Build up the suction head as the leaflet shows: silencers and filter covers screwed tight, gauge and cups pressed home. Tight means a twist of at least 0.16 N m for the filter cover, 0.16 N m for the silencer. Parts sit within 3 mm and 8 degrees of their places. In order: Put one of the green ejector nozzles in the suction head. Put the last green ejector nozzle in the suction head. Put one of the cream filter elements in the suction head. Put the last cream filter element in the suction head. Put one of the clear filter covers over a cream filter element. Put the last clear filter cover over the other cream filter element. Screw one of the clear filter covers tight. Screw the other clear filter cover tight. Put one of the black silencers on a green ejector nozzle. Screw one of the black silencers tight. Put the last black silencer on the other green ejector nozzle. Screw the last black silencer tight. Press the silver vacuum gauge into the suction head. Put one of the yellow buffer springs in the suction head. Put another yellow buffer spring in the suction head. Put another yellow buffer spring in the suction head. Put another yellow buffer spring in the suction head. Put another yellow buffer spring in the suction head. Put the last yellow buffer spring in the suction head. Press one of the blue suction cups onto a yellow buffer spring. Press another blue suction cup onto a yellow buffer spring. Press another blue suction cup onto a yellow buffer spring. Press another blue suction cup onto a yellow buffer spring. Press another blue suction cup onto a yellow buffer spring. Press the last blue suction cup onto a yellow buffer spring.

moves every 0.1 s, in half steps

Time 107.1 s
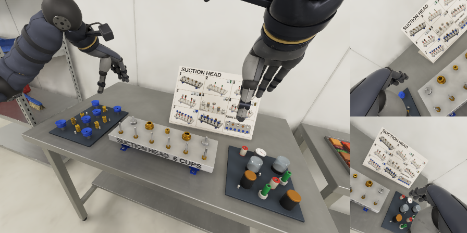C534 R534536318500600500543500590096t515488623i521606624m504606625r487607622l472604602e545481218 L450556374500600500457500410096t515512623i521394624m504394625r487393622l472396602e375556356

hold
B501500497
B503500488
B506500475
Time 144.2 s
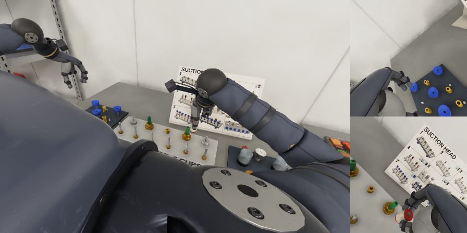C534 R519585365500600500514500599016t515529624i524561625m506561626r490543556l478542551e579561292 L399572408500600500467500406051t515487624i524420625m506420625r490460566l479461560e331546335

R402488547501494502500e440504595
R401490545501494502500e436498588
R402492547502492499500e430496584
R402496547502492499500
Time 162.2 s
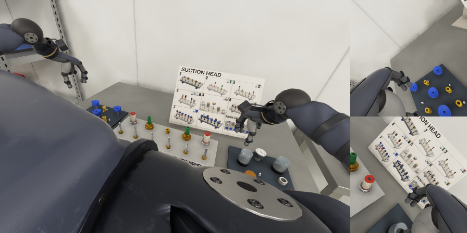C534 R568591357501600501501499600054t515512625i524581626m506581625r491540566l479539559e590548255 L399572408500600500467500406051t515487624i524420625m506420625r490460566l479461560e331545335

R551546488499532503500
R531544492499520503500
R511536494
R501520497
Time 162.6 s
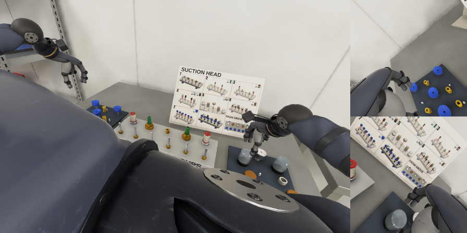C534 R575600355499600500516500599054t515512625i524581626m506581625r491540566l479539559e590549252 L399572408500600500467500406051t515487624i524420625m506420625r490460566l479461560e331545335

hold
R500500500
hold
R500502500
R500518500
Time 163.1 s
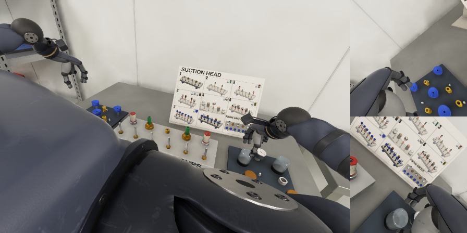C534 R576602355500600500516500599054t515512625i524581626m506581625r491540566l479539559e590549252 L399572408500600500467500406051t515487624i524420625m506420625r490460566l479461560e331545335

R503536501
R503544501
R500542500
R499526498
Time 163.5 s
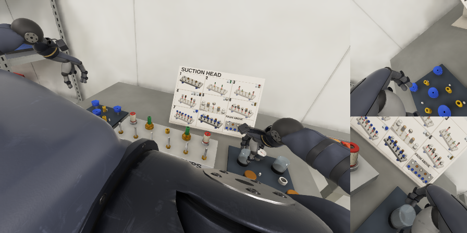C534 R576610355499600500516500599054t515512625i524581626m506581625r491540566l479539559e589551253 L399572408500600500467500406051t515487624i524420625m506420625r490460566l479461560e331545335

R499508498501500497500
hold
Rt500506500i500496500m500496500
Rt500507500i500495500m500495500
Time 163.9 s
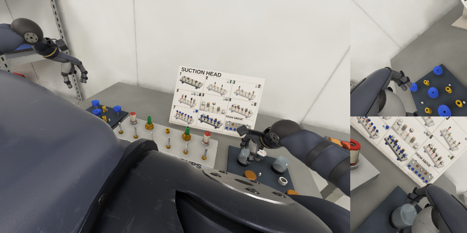C534 R576611355501600500516500599049t515515625i524579626m506579625r491540566l479539559e589552253 L399572408500600500467500406051t515487624i524420625m506420625r490460566l479461560e331545335

Ri500495500m500495500
Rt500505500i500495500m500495500
Rt500505500i500494500m500495500
Ri500494500m500495500
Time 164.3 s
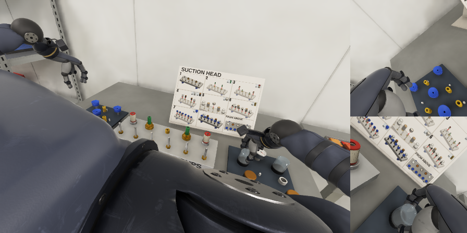C534 R576611355501600500516500599038t515520625i524573626m506574626r491540566l479539559e589552252 L399572408500600500467500406051t515487624i524420625m506420625r490460566l479461560e331545335

R500498500t500501500i500499500m500499500
R500486500t501509498i499497499m500497499l500500499
R500474500t501517496i499493498m500494498r500500497l500500497
R502460499t501522494i499490498m500491497l501500497
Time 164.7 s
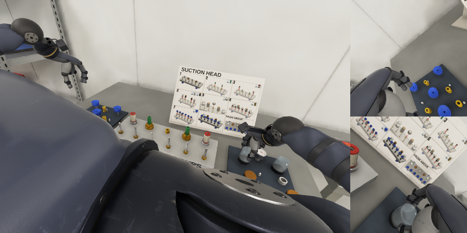C534 R576608355501600500516500599036t515522625i524573625m506573625r491540565l479539558e590551252 L399572408500600500467500406051t515487624i524420625m506420625r490460566l479461560e331545335

R500452500t501520495r500500497
R500458500t501520495i499488498m500489497r499500497l501501498
R500468500t502520495l500500498
R500482500r500500497l500500498
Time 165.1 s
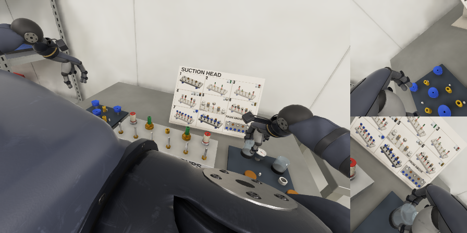C534 R576599355501600500516499599035t515522624i525572626m506573625r490540561l479540555e590549252 L399572408500600500467500406051t515487624i524420625m506420625r490460566l479461560e331545335

Rr500501497l500500498
hold
Rr500501498l500501498
hold
hold
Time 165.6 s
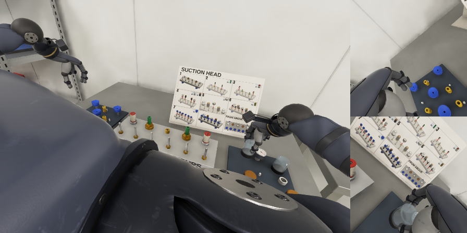C534 R576599355501600500516500599035t515522624i525572626m506573625r490541557l478541552e590548252 L399572408500600500467500406051t515487624i524420625m506420625r490460566l479461560e331545335

R496484501r500501499l500501499
R487464504
R460446513500496500500
R433440522500492500500r499501499e501502542
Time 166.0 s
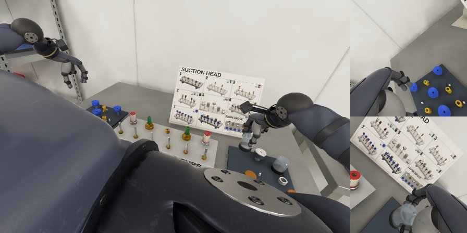C534 R570590356500600501514499599035t515522624i525572626m506573625r490542557l478541551e590548254 L399572408500600500467500406051t515487624i524420625m506420625r490460566l479461560e331545335

R416446527498490501500e500504557
R411458531498488501500
R405468531500488500500
R405474531500488500500
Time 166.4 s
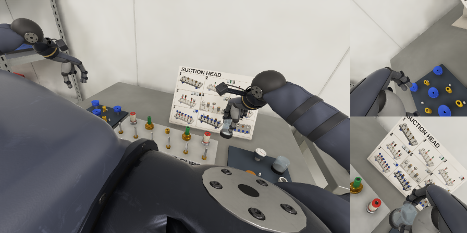C534 R550582363500600500506500600035t515522624i525572626m506573625r490543556l478542551e589550268 L399572408500600500467500406051t515487624i524420625m506420625r490460566l479461560e331545335

R401478532500486500500
R399482531500486500500
R399486531500486500500
R402486534501488502500e465502585
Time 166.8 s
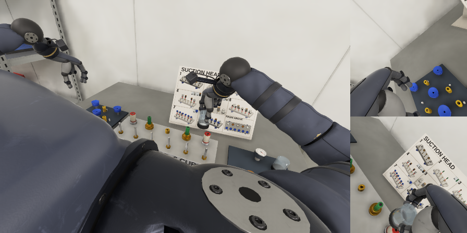C534 R529578370500600500495500600035t515522624i525572626m506573625r490543556l478542551e583554287 L399572408500600500467500406051t515487624i524420625m506420625r490460566l479461560e331545335

R402486534501488502500
R401488532500486500500
R399492533500486500500
R398494535500488500500
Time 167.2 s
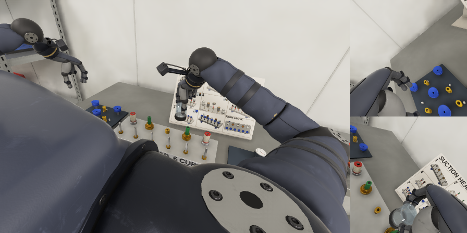C534 R510576377500600500487500599035t515522624i525572626m506573625r490543556l478542551e573554305 L399572408500600500467500406051t515487624i524420625m506420625r490460566l479461560e331546335

R400494535502488499500
R401496532503486501500t503520495i498489497
R403498531501486502500e437494558
R402502530500488500500e434490555
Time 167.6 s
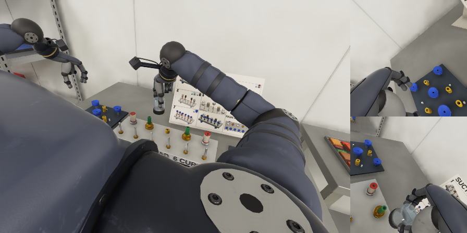C534 R485575385500600500476500597035t516522624i524572625m506573625r490543556l478542551e559553320 L399572408500600500467500406051t515487624i524420625m506420625r490460566l479461560e331546335

R402504530500488500500
R405506531502488499500
R407514530503488501500
R414522526501488502500
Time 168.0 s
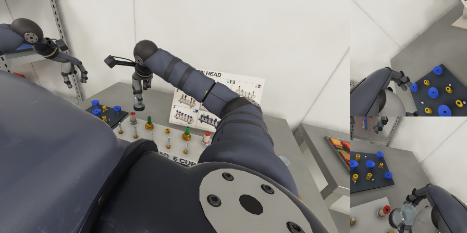C534 R467577391500600500468500595035t516522624i524572625m506572625r490543556l478542551e543552331 L399572408500600500467500406051t515487624i524420625m506420625r490460566l479461560e331546335

R442526517
R475526506
R494520502
R500510500
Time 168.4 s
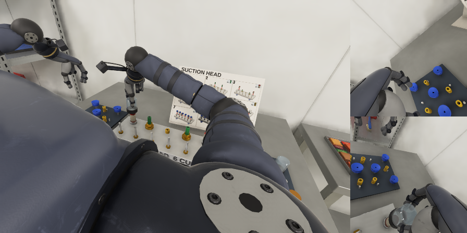C534 R459583394500600500465500594035t516522624i524572625m506572625r490543556l478542551e536555333 L399572408500600500467500406051t515487624i524420625m506420625r490460566l479461560e331546335

R502506499
hold
R500502500
hold
hold
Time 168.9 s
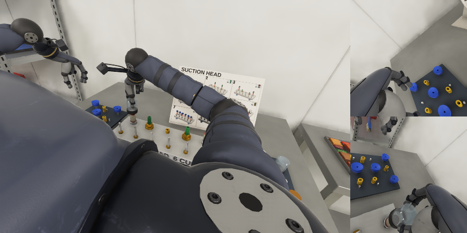C534 R459583394500600500465500594035t516522624i524572625m506572625r490543556l478542551e536556333 L399572408500600500467500406051t515487624i524420625m506420625r490460566l479461560e331546335

hold
R501502497
R501508497t500520495
R502524499
R502538499
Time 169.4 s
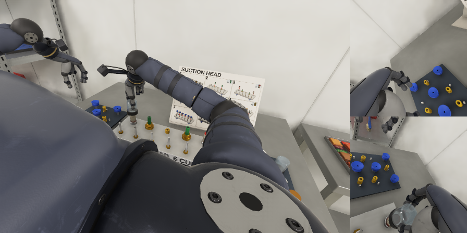C534 R459586393500600500465500594035t516522624i524572625m506573625r490543556l478542551e536557332 L399572408500600500467500406051t515487624i524420625m506420625r490460566l479461560e331546335

R502544499e504516494
R500540500
R500526500
R500512500
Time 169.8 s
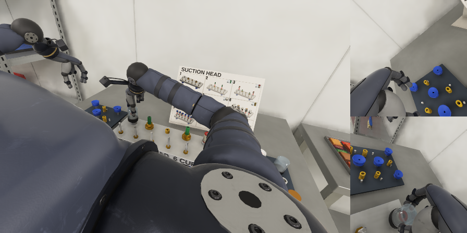C534 R459594393500600500465500594035t515522624i524572625m506573625r490543556l478542551e537560331 L399572408500600500467500406051t515487624i524420625m506420625r490460566l479461560e331546335

R502506499
R502506499
R500506500
R500506500
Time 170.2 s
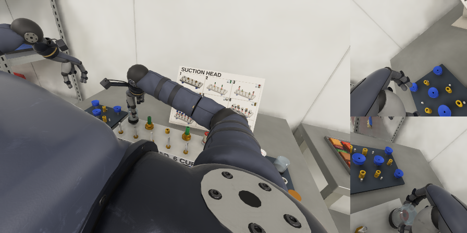C534 R459595393500600500465500594035t515522624i524572625m506573625r490543556l478542551e537561331 L399572408500600500467500406051t515487624i524420625m506420625r490460566l479461560e331546335

R498506501
R500506500
R500504500
hold
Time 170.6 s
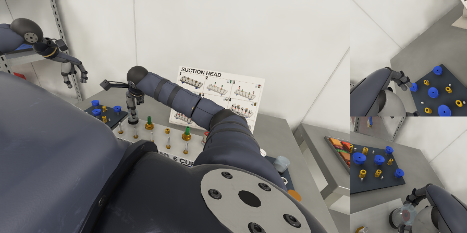C534 R459597393500600500465500594035t515522625i524571625m506572625r490543556l478542551e537562331 L399572408500600500467500406051t515487624i524420625m506420625r490460566l479461560e331546335

hold
R500502500500530500500
R500502500500564500500
R500504500499576498500
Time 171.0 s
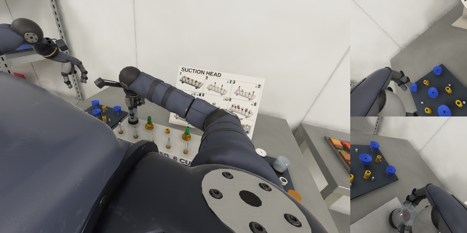C534 R459597393500600500494500600035t515522624i524571625m506572625r490543556l478542551e533563332 L399572408500600500467500406051t515487624i524420625m506420625r490460566l479461560e331546335

R499504498499578498500e442496517
R499502498500578500500e444470522
R499504498500572500500t502516497i498492499m500492498e449448525
R501502497499546498500t501505499i499497499m500497499e468450519
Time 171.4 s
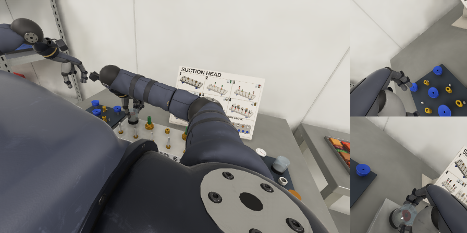C534 R459597393500600501546499589035t514522625i524572625m506573625r490543556l478542551e522557336 L399572408500600500467500406051t515487624i524420625m506420625r490460566l479461560e331546335

Rt500499500i500501500m500501500
Rt500498500i500502500m500502500
Rt500497500i500503500m500503500
R499500498500500500500t500496500i500504500m500504500
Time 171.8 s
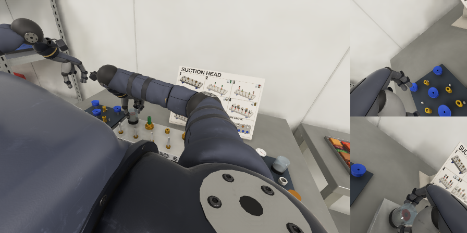C534 R459597393500600500549500587041t515519625i524575625m506576625r490543556l478542551e520554337 L399572408500600500467500406051t515487624i524420625m506420625r490460566l479461560e331546335

Rt500492500i500508500m500506500r500500503l500499501
R500500500i500506500m500505500r500499504l501498506
R500500500t500496500r500498507l500499504
Rl500499502
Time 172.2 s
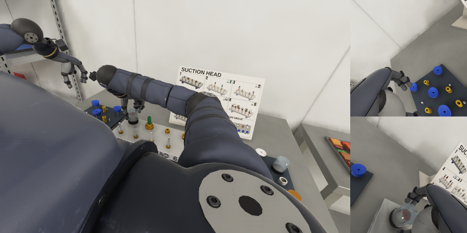C534 R459597393500600500549500587054t515512625i524582625m506581625r490541562l478540556e520554337 L399572408500600500467500406051t515487624i524420625m506420625r490460566l479461560e331546335

Ri499500500r500501503l500500502e501490502
Rr500500502
R500494500r500500502e503480503
R500480500l501500502e504466505
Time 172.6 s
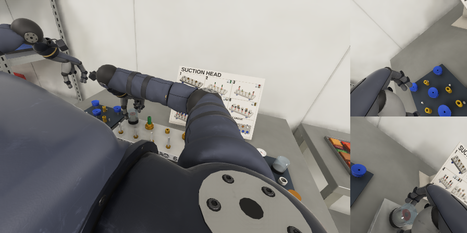C534 R459596393500600500549499587055t515512625i523582625m506581625r490541565l478540557e520551338 L399573408500600500467500406051t515487624i524420625m506420625r490460566l479461560e331546335

R504464499e506450506
R519452494r500499501e522438503
R537448490500498500500e541444497 Le500494500
R565458479498494501500l500499501e571464485
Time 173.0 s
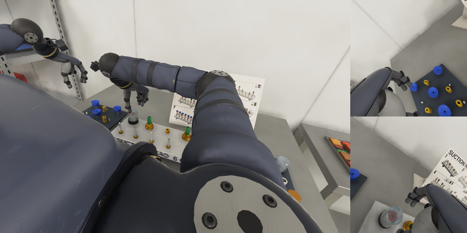C534 R464586391501600501548499588055t515512625i523582625m506581625r490540566l479540559e525540338 L398572408500600500467500406051t515487624i524420625m506420625r490460566l479461560e331546335

R589472471498488501500
R603484467500486500500
R607488467500486500500
R606494470498486501500e609496440
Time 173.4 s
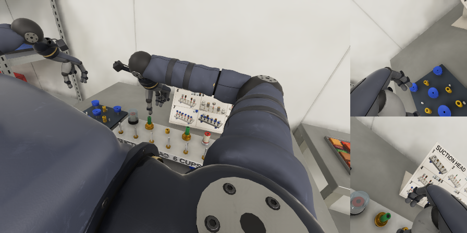C534 R486583384500600501538499592055t515512625i523582625m506581625r490540566l478539560e548538330 L399572408500600500467500406051t515487624i524420625m506420625r490460566l479461560e331546335

R606496470498486501500e604498431
R603500469500486500500e594510425
R603506469500486500500e589516417
R604508471499486498500
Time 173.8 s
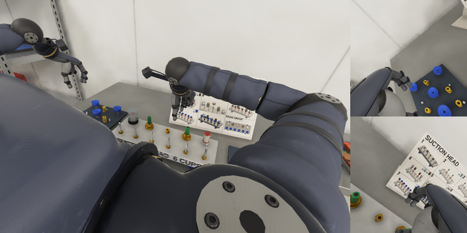C534 R509583378500600501528499596055t515512625i523582625m506581625r490540566l478539560e569540313 L399572408500600500467500406051t515487624i524420625m506420625r490460566l479461560e331546335

R603508469499486498500
R603510467498486501500
R603508467498486501500
R601508467500486500500e545496399
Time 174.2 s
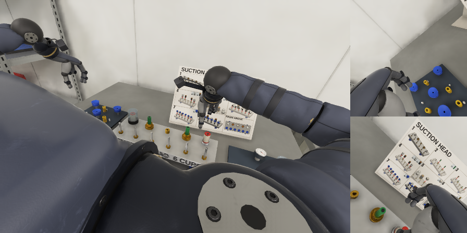C534 R531585370500600500518500598055t515512625i523582625m506581625r490540566l478539560e583541292 L399572408500600500467500406051t515487624i524420625m506420625r490460566l479461560e331545335

R599506468500486500500 L502498499
R601506467500486500500 L513488496500496500500
R603508467500486500500 L531480492500486500500
R605510468500486500500 L565484485500460500500
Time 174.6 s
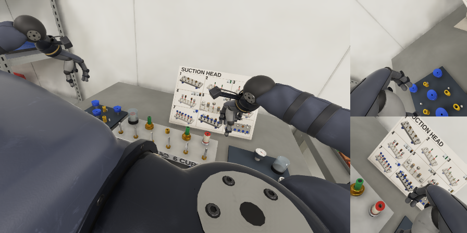C534 R553587363501600500507500600055t515512625i523582625m506581625r490540566l478539560e590540270 L403570407500600500475500403051t515487624i524420625m506420625r490460566l479461560e333546338

R606512470500486500500 L594494480498432501500
R605516472500486500500 L610504477500420500500
R601518474500486500500 L611510479501420502500e634504610
R583516477500488500500 L591512481501432502500e600442581
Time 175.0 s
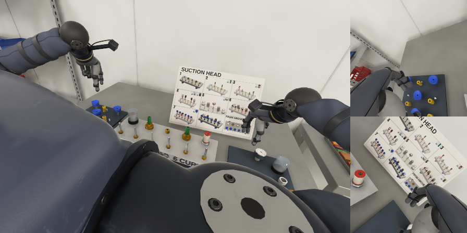C534 R573590358500600500498500600055t515512625i523582625m506581625r490540566l478539560e591540255 L423571402501600499525499403051t515487624i524420625m506420625r490460566l479461560e356553360

R563510480500490500500 L567510485501446502500e575404556
R552506479500492500500 L555514487500454500500e564404540
R560510478500492500500e500496487 L561518487500450500500e585406535
R582518475500490500500 L582524482498434501500e625404535
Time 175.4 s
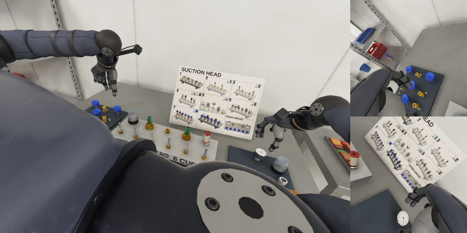C534 R588592353500600500490500599055t515512625i523582625m506581625r490540566l478539560e591539250 L439575399500600500565500424051t515487624i524420625m506420625r490460566l479461560e373533370

R598524472500488500500 L598532479498422501500e650424527
R598528472500486500500 L598540479500420500500e648458515
R577532477499488498500 L577548479502432499500e621484505
R538530488 L541544489500462500500e575492499
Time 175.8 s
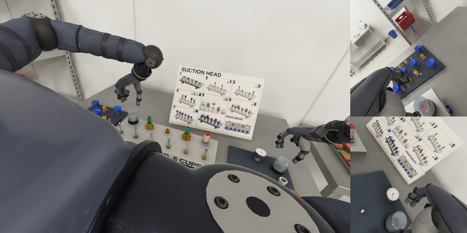C534 R608599347500600500482500598055t515512625i523582625m506581625r490540566l478539560e590540249 L459584394499600500594501467052t515487624i524420625m506420625r490460566l479461560e403522374

R508522498 L510534497499488498500e528492497
R498510501 L498516501
hold
L502500499
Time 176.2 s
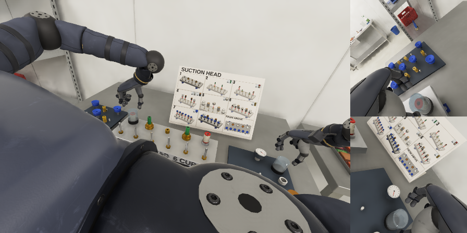C534 R607601347501600500481500598055t515512625i523582625m506581625r490540566l478539560e590541250 L459587394500600500595500469052t515487624i524420625m506420625r490460566l479461560e407521373

hold
R499500498
hold
hold
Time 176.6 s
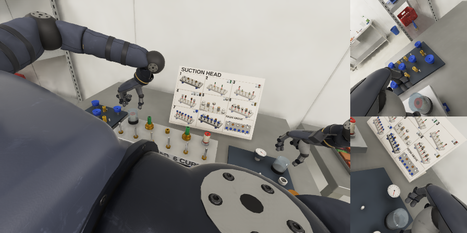C534 R607601347501600500482500598055t515512625i523582625m506581625r490540566l478539560e590541249 L459587394500600500595500469052t515487624i524420625m506420625r490460566l479461560e407521373

L497500499
L498500501
hold
hold
R501518502
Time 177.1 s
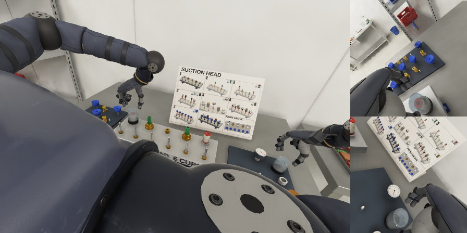C534 R608601347501600500482500598055t515512625i523582625m506581625r490540566l478539560e590541249 L459587394500600500595500469052t515487624i524420625m506420625r490460566l479461560e407521373

R503536503
R504544505501500502500
R503540501
R500526500
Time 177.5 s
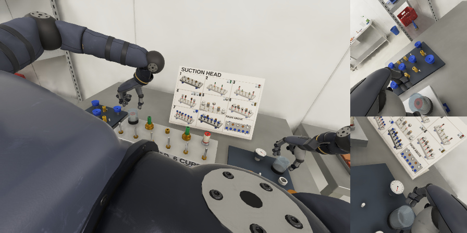C534 R608609348500600500482500598055t515512625i523582625m506581625r490540566l478539560e590543252 L459587394500600500595500469052t515487624i524420625m506420625r490460566l479461560e407521373

hold
hold
Rt500504500i500496500m500496500
Rt500505500i500495500m500495500
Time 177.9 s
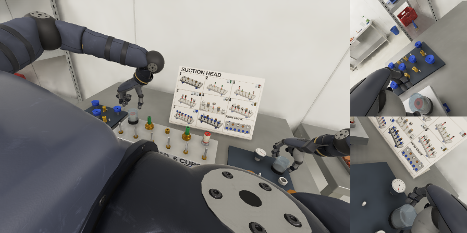C534 R608611347500600500482500598054t515512625i523581625m506581625r490540566l478539560e590543252 L459587394500600500595500469052t515487624i524420625m506420625r490460566l479461560e407521373

Ri500495500m500495500
Rt500504500i500495500m500495500
Rt500504500i500495500m500495500
Rt500504500i500495500m500495500
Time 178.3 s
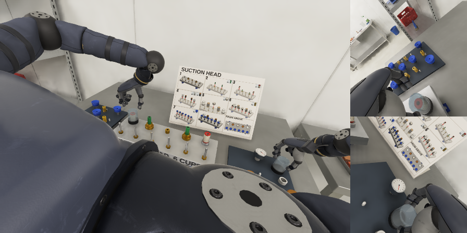C534 R608611347500600500482500598041t515518625i523574625m506574625r490540566l478539560e590543252 L459587394500600500595500469052t515487624i524420625m506420625r490460566l479461560e407521373

Rt500505500i500495500m500495500
Rt500501500i501500500m500499500
Rt501509498i500497499m500497498r500500499l501501499
Rt501517496i499494498m500493497r500500497l501500497
R500498500t502521495i499491498m500490497l501500497
